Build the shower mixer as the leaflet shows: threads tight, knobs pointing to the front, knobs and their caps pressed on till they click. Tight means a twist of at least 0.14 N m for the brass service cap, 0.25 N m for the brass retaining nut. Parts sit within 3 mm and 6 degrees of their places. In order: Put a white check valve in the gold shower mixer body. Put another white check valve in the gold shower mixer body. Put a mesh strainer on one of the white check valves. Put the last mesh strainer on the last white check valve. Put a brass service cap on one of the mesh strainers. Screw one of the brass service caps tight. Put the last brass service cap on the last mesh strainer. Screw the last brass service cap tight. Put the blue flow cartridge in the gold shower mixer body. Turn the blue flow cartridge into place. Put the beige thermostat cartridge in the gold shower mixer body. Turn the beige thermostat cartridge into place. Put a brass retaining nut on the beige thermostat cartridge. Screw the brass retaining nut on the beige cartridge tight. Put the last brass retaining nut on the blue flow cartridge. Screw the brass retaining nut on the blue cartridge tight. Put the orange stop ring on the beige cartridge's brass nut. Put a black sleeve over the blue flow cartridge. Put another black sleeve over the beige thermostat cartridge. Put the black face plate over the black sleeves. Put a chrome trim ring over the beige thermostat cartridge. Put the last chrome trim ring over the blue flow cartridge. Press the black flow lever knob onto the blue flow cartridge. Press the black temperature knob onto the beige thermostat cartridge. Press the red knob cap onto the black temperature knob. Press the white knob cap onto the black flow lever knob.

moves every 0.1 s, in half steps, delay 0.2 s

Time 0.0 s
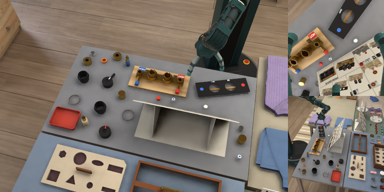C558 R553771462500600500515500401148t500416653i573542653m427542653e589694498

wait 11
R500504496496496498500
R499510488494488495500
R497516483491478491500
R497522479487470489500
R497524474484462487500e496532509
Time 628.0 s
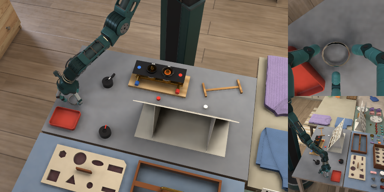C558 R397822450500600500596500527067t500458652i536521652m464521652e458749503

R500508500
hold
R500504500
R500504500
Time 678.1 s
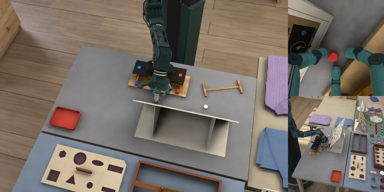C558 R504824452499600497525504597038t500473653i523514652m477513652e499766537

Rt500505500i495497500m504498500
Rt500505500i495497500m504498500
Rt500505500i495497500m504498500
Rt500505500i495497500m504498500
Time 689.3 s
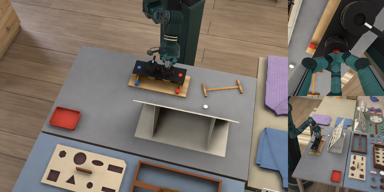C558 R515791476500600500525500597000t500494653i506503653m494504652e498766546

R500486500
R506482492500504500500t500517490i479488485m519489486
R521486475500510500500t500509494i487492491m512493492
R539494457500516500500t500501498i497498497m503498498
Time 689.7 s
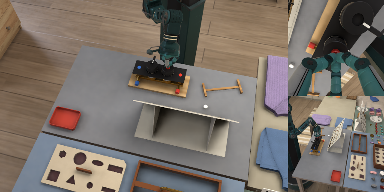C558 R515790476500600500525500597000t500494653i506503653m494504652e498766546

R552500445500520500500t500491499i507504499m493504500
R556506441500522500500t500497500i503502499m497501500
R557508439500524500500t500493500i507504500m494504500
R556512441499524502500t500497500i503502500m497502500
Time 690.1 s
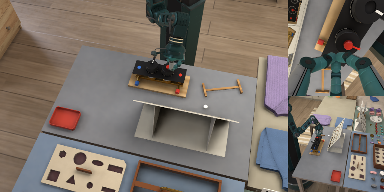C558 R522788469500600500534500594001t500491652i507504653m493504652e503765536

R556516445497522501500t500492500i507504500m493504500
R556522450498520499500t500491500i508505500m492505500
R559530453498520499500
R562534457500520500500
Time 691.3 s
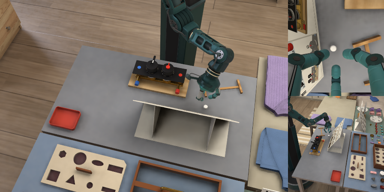C558 R558806440500600500571500570030t500477652i520512652m480511652e530747504

R499548497
R498528499
R498512499
hold
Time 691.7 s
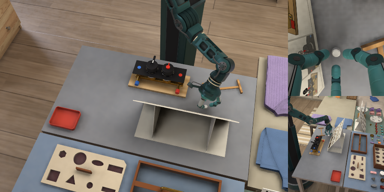C558 R560818438500600500573500569030t500477652i520512652m480511652e534742500

R500500500
hold
R501502503
R502504501
R504508502
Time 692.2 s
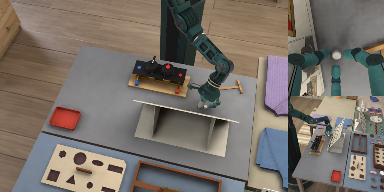C558 R560820437500600500573500569030t500477652i520512652m480511652e535742499

R504510502
R503512504
R502512501
R500510500
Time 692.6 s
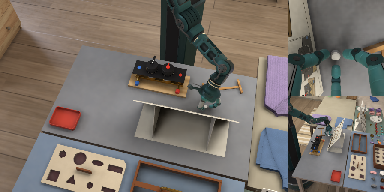C558 R561822438500600500573500569030t500477652i520512652m480511652e535741499

R498506499
hold
hold
hold
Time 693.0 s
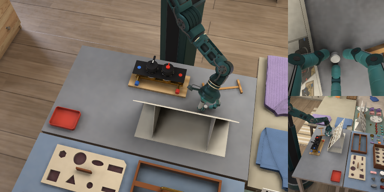C558 R561824438500600500573500569030t500477652i520512652m480511652e536739497

R500500500t500505500i496498500m504498500
hold
Rt500505500i496498500
Rt500505500i496498500m504498500
Rt500505500i496498500m504498500
Rt500505500i496498500m504498500
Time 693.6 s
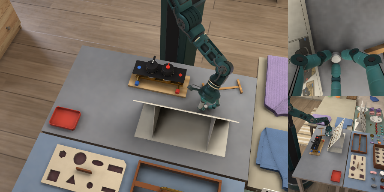C558 R561824438500600500573500569022t500482652i517510652m483510652e536739497

Rt500501499i498499499m502499499
Rt500504497i494496496m506497496
Rt500506496i491495495m508495495
hold
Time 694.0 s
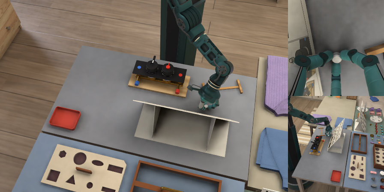C558 R561824438500600500573500569017t500484653i515509653m485509653e536739497

hold
hold
R500494500
R500490500
R500486500
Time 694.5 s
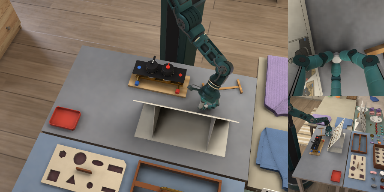C558 R561824438500600500573500569015t500485652i514508652m486508652e536739497

R502486501
R502482501
R501476503
R500458504
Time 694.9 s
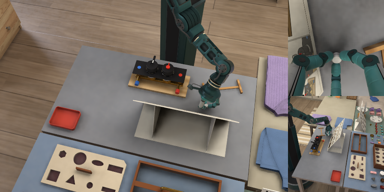C558 R561821438500600500573500569015t500485652i514508652m486508652e535741499

R499440506
R491434509
R482436513
R464448518500498500500
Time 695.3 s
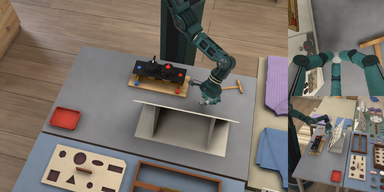C558 R561813438500600500573500569015t500485652i514508652m486508652e533744502

R448458523500494500500
R437466529502492501500
R431470530502492501500
R428472531502494501500
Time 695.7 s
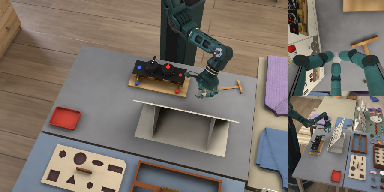C558 R554802442500600499571500570015t500485652i514508652m486508652e527751507

R430474532500494500500
R431476530500494500500
R429476530502494501500
R428476531501494503500
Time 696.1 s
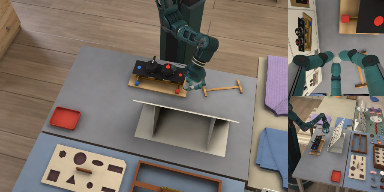C558 R540795448501600499568500574015t500485652i514508652m486508652e518757515

R430480532
R428486536
R429490538
R428492540500502500500
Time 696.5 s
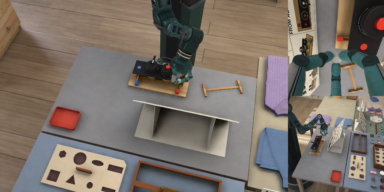C558 R525791455500600499565501576015t500485652i514508652m486508652e510762522

R430494541
R432494542502502501500
R436496544502504501500
R444498550502506501500
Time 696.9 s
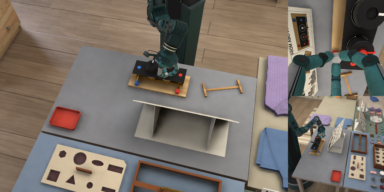C558 R510789463501600499565500576015t500485652i514508652m486508652e503764531

R453502559499508502500
R464504563499508502500
R473508558500506500500
R486516538
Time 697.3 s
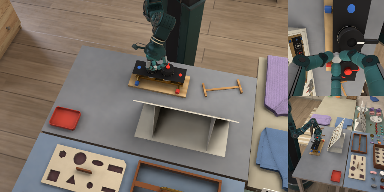C558 R498788473500600499568500573015t500485652i514508652m486508652e499766541

R497522514
hold
R501506498502500501500
hold
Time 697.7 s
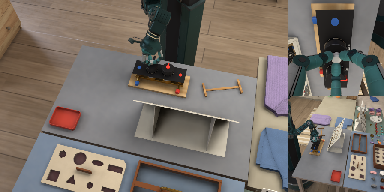C558 R495791482500600499570500571015t500485652i514508652m486508652e497766551

hold
R503500499
R504502496
hold
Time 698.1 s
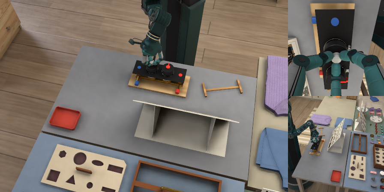C558 R495792482500600500570500571015t500485652i514508652m486508652e497766551

hold
hold
hold
hold
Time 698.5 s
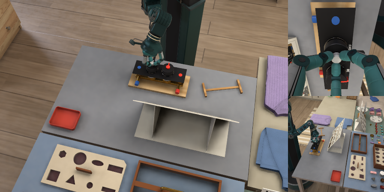C558 R496792481500600500570500571015t500485652i514508652m486508652e497766551

hold
R500502500
R500504500
hold
R500504500
R500504500
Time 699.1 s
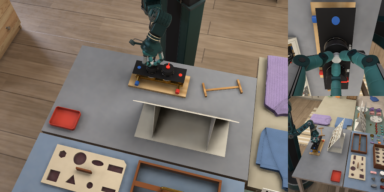C558 R496792481500600500570500571015t500485652i514508652m486508652e497766551

R500504500
R500504500
R500504500
R499504502
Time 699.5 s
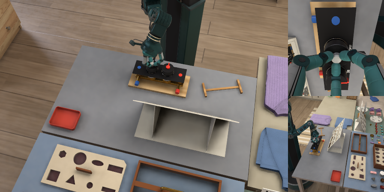C558 R496793481500600500570500571015t500485652i514508652m486508652e497766551

R500506500
R500500500
hold
hold
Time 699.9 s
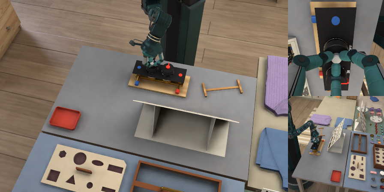C558 R496794481500600500570500571015t500485652i514508652m486508652e497766551

hold
Rt500504498
hold
Rt500503499i495497498m505497498
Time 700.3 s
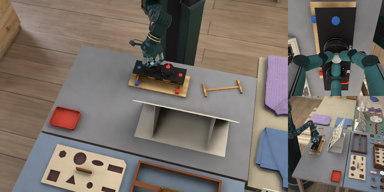C558 R496793481500600500570500571015t500485652i514508652m486508652e497766551

Rt500501500i499499500m501499500
Rt500499500i501500500m499500500
Rt500499500i501501500m499501500
Rt500498500i502501500m498501500
Rt500497500i502501500m498501500
Ri503502500m497502500
hold
